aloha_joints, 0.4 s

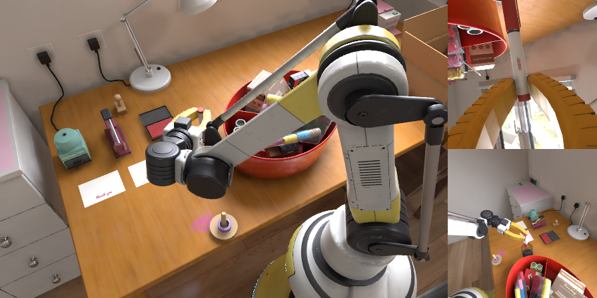R joints -5 22 143 -69 93 90, 487 -203 983, 3 -94 -35, 100 4 -2, 14. Torso joints 6. Camera 244 378 1617, 18 -59 -78, -96 -29 0
[-0.089, 0.391, 2.494, -1.212, 1.626, 1.568, 0.13, 0.006]

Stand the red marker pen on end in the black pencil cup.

[-0.091, 0.445, 2.559, -1.226, 1.624, 1.580, 0.09, 0.006]
